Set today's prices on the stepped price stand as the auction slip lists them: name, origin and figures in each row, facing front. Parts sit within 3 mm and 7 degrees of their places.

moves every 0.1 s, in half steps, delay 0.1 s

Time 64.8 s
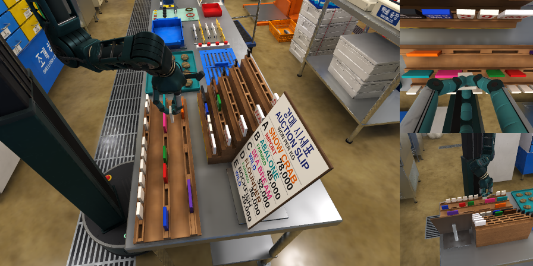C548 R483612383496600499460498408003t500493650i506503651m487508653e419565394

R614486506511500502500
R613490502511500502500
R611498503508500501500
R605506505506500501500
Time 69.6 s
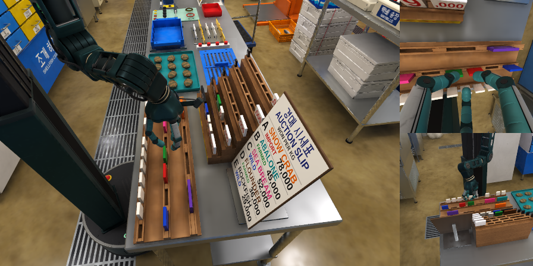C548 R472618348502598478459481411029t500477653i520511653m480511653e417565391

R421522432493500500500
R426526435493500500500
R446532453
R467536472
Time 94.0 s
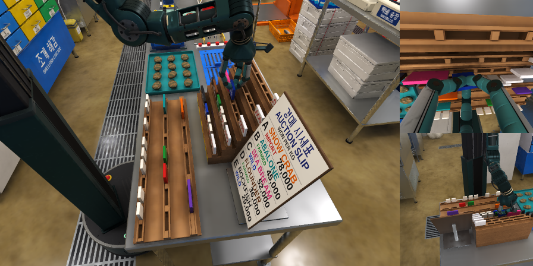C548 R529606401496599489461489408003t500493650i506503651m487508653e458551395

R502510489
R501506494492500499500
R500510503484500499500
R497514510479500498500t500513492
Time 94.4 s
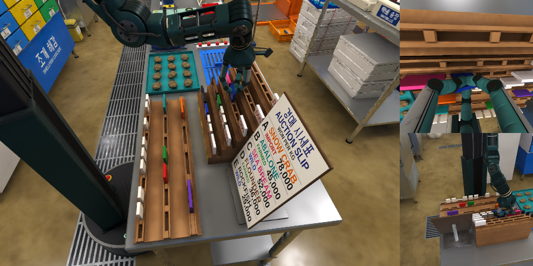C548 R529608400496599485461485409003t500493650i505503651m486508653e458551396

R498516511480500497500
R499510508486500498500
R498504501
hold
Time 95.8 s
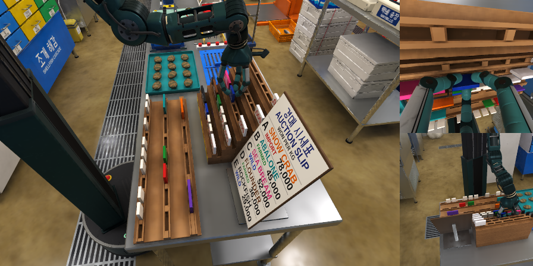C548 R528609401497597475461476411023t500481653i518510653m484509652e457552399

R488450494
R473454487t500497500i502501500m497502500
R451480474
R429510457502500499500
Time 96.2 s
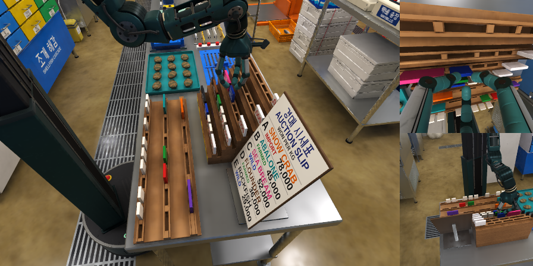C548 R525600399498597475461476411025t500479653i518510652m482510652e453554398

R415530448
R408536446502500499500
R403534442
R398532438502502499500
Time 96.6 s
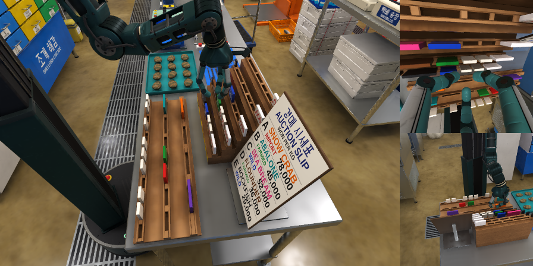C548 R507606389499597477461478411029t500477653i520511653m480511652e434562394

R398530441
R400530444502500499500
R403532445
R402534443500500500500
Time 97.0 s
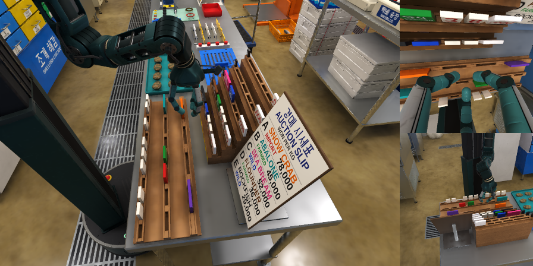C548 R486612377501598478460480410029t500477653i520511653m480511652e415565396

R403534442500500500500
R404532439502500499500
R405532441
R411534446
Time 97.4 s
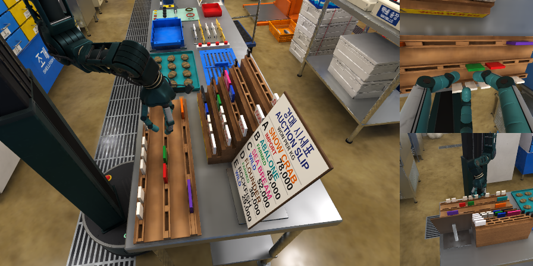C548 R465619365503598480460483410029t500477653i520511653m480511652e405565402

R435540461498500501500
R461538477
R483526487
hold
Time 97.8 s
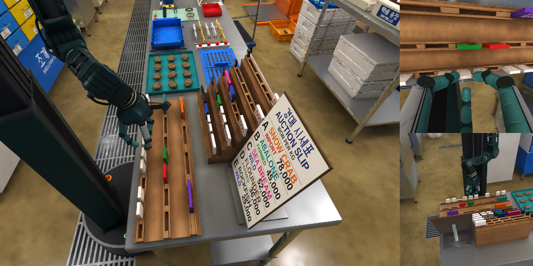C548 R453626358503598480460483410029t500477653i520511653m480511652e404565406

hold
hold
R502516499
R502532499500502500500
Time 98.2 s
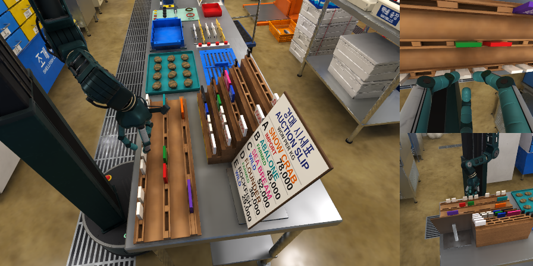C548 R453627357502598479460482410029t500477653i520511653m480511652e404565405

R502538499
R503532498t500503500i497499500m502499500
R503522498t500506500i496497500m504498500
R502510499
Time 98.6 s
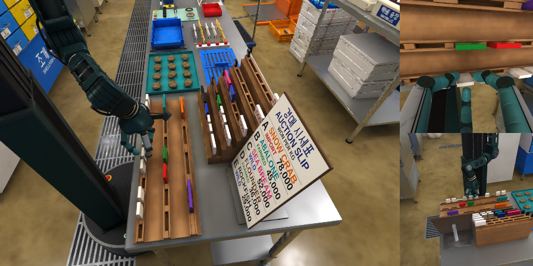C548 R453634357502598480459482410027t500479653i519511653m481511652e405565404

Rt500506500i495497500m504497500
Rt500506500i495497500m504497500
Rt500506500i495497500m504497500
Rt500506500i495497500m505497500
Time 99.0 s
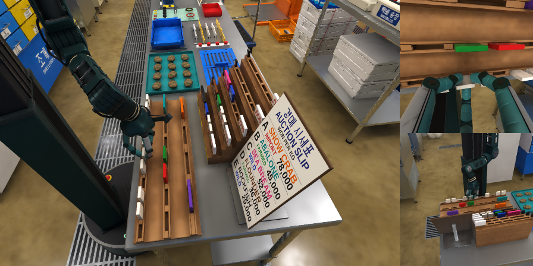C548 R454635357502598479459482410014t500486653i513508653m486508653e405565404

Rt500501500i495497500m501500500
Ri494497499
R498502501i494496499
Rt500503499i497498498m504498498
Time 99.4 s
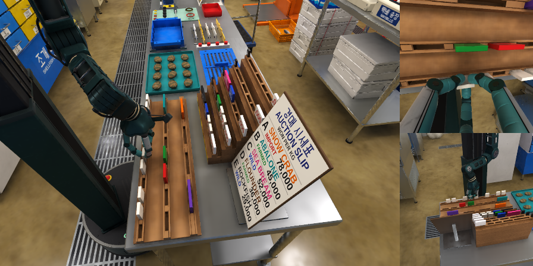C548 R454635357502598479459482410010t500488653i509505653m485508654e405565404

Rt500510495i489494493m513492493
R500498500t500516491i482489486m522488487
R501488502t500519489i477487482m527485482
R501478502t500517490
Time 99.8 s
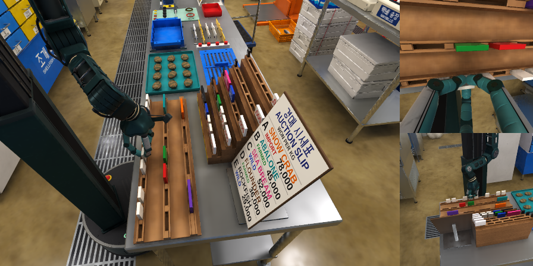C548 R453635357502598480459482410004t500493651i506504651m486508653e405565405

R501482502t500516491i479488484
Rt500515491i479488484
hold
hold
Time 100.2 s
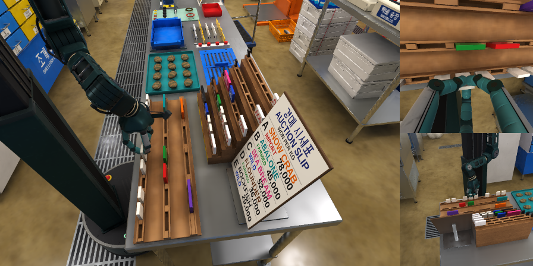C548 R454632357502598480459482410003t500493651i506503651m487508653e405565405

R500482500
R503460500
R513434508503500500500
R528420514504500502500
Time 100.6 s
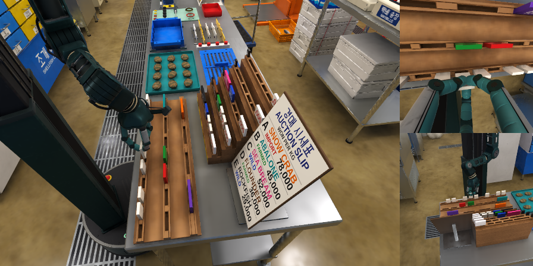C548 R455624358502598480459483410003t500493651i506503651m487508653e405565405

R553426521504500502500
R577444528507500502500
R592462534508500504500
R597472541508500504500
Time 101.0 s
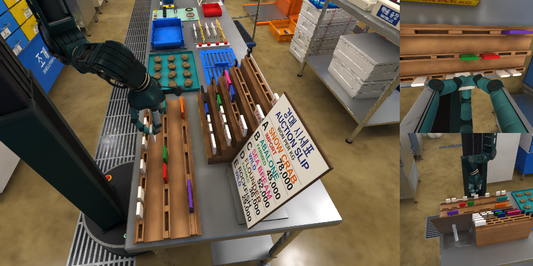C548 R469612364500599484460485410003t500493651i506503651m487508653e411565397

R596478544508500501500
R596478544508500501500
R597478541508498501500
R595478539510498503500
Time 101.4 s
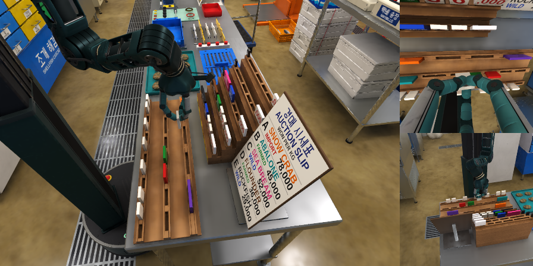C548 R489607373497599489460489409003t500493651i506503651m487508653e426564391

R597478538510500503500
R599478537508500501500
R597478538507500500500
R593480539506500501500
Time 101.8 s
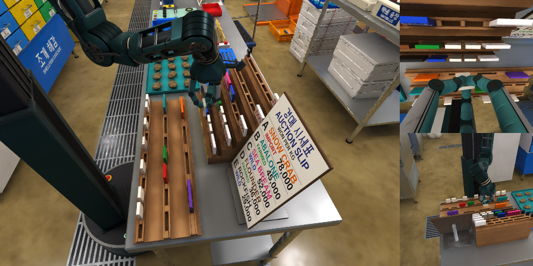C548 R509603381495600494461493408003t500493651i506503651m487508653e444558387

R592490534506500501500
R589504527506500501500
R571512515
R547514507
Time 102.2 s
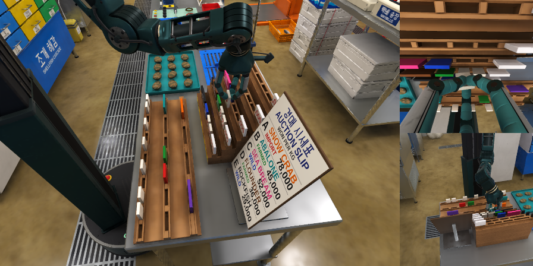C548 R527603387493600498461495408003t500493651i506503651m487508653e460549387

R523508501
hold
hold
hold
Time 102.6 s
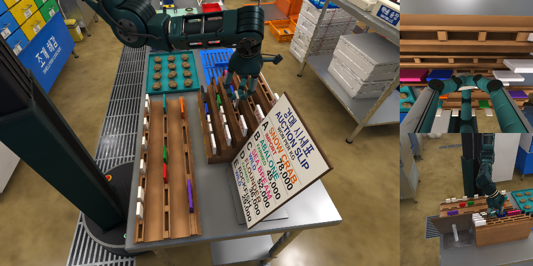C548 R530604387494600498461496408003t500493651i506503651m487508653e462547386

R502512499502500499500
R502522496
R501518492502500499500
R502508489499500498500
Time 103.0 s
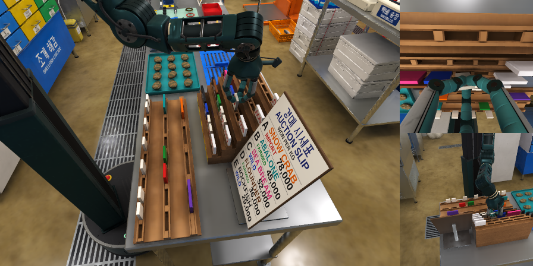C548 R530607386495600499461497408003t500493651i506503651m487508653e462547386

R502506496490500497500
R500508507480500497500
R498512514475500496500
R497514517475500496500
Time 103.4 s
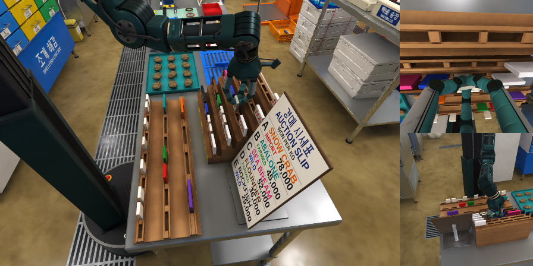C548 R530608387496599488461487409003t500493651i506503651m487508653e460549389

R498510511483500497500
hold
hold
Rm525485483
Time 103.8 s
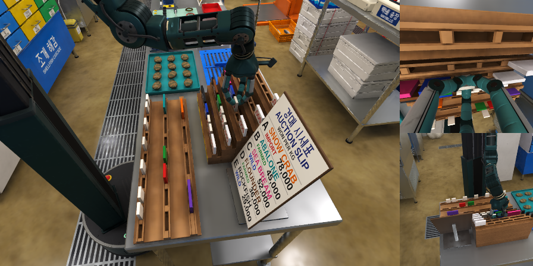C548 R530609388497598480460481410003t500493651i506503651m487508653e459550392

Rt500509494i486492490m519489488
Rt500497499i500500497m507496495
Rt500489501i509505501m498501499
Rt500488502i511506502m497502500
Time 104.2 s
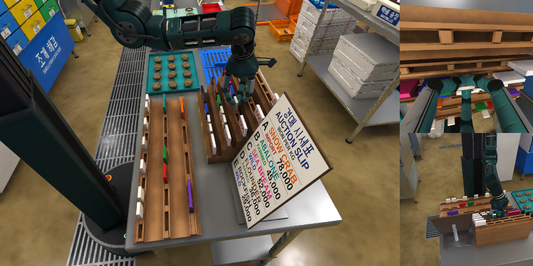C548 R530610388498598480460481410007t500490650i508504650m486508652e459550392

Rt500488503i512507503
Rt500494501i507504501
Ri502501500
R501498502t500496502i499499500
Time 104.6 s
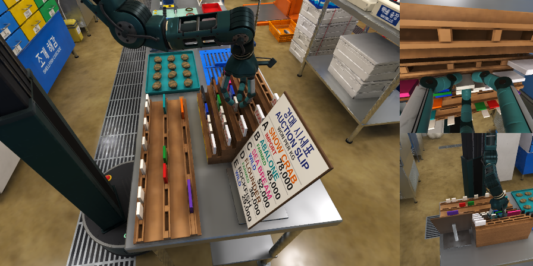C548 R530609387497598480460481410023t500481652i518510652m483510653e459550392

R501482502498500501500
R500464503
R492452503500500500500t500499500
R477454502503500500500t500499499i502501500m498501500
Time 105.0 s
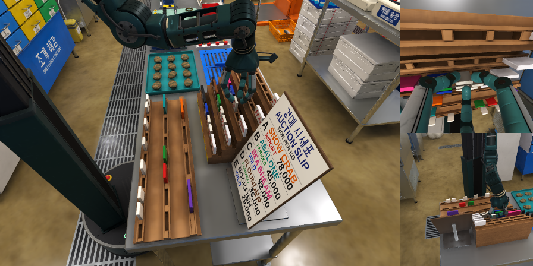C548 R529603388497598480461480410024t500478653i517510653m483510653e459550392

R453476500504500499500t500499499i503502500m497502500
R428504500506500501500
R407524501507500500500
R395530502510500500500
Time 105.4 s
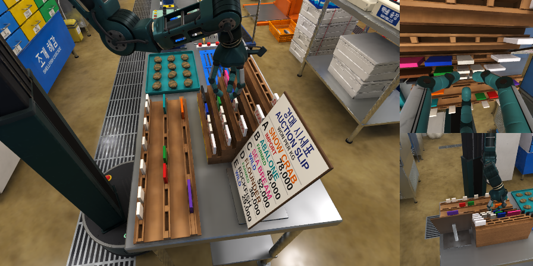C548 R516602388498599484461485409029t500477653i519511653m481511653e447557392

R389534504510500500500
R390536508510502500500
R391534507510502500500
R392530504511500502500
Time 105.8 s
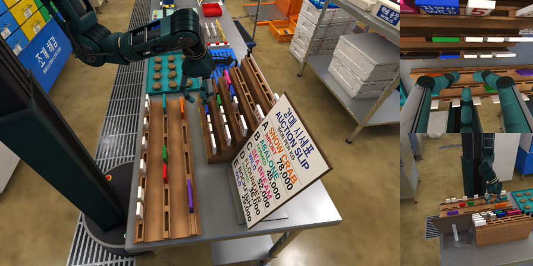C548 R493609390499600491460492409029t500477653i520511653m480511653e424564394

R392530504511500502500
R394532508510500500500
R394534508510500500500
R392536504510500500500
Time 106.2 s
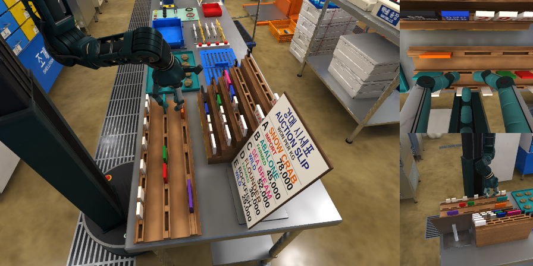C548 R471616391499600499460499408029t500477653i520511653m480511653e403565401

R392538502510500500500
R400540501507500500500
R430540502
R460538502501500502500
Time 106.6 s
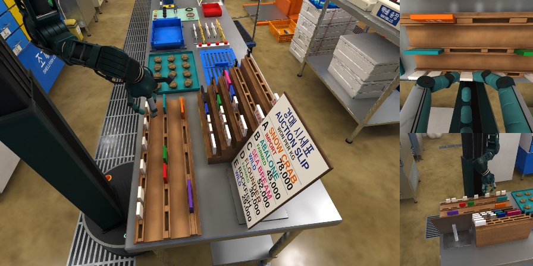C548 R451624392500600505460505409029t500477653i520511653m480511653e391562412

R486524501
R497510500
hold
hold
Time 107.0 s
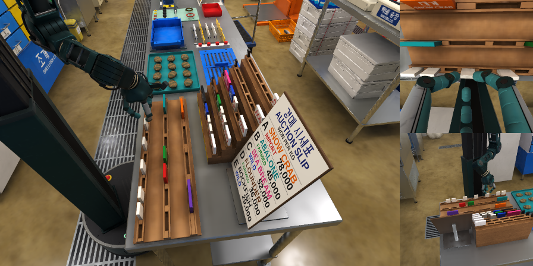C548 R449627392500600505460505409029t500477653i520511653m480511653e390562413

R502514499
R503530498
R503538498
R503534498t500503500i497498500m503498500
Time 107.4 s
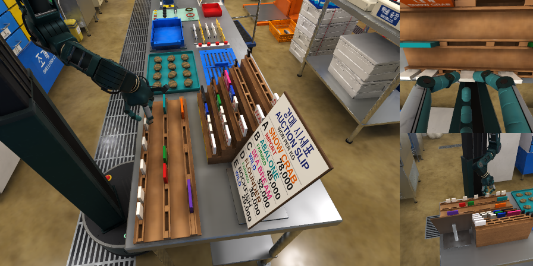C548 R449632392500600505460505409029t500477653i520511653m480511653e391562412

R502524499500502500500t500505500i495497500m505497500
R500512500t500505500
Rt500505500i495497500m505497500
Rt500505500i495497500m505497500
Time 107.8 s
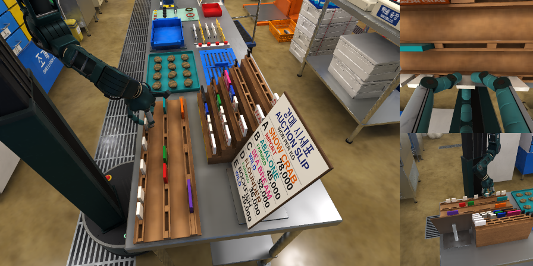C548 R450635392500600505459505409018t500483653i515509653m485509653e392562412

Rt500505500i495497500m505497500
Rt500505500i495497500m503498500
Rt500500499i494497499m501500499
Ri494496499
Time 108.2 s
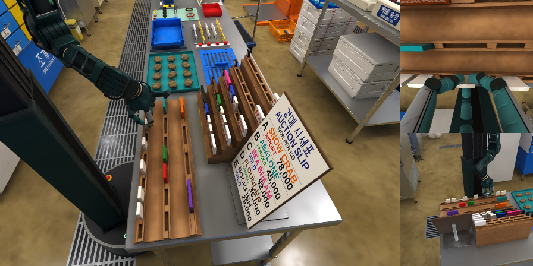C548 R450635392500600505459505409011t500487653i511506654m486508654e392562412

Ri493496499
Rt500505498i493496496m509495496
Rt500513495i485491489m518490490
R500498500t500519491i478487482m526485483
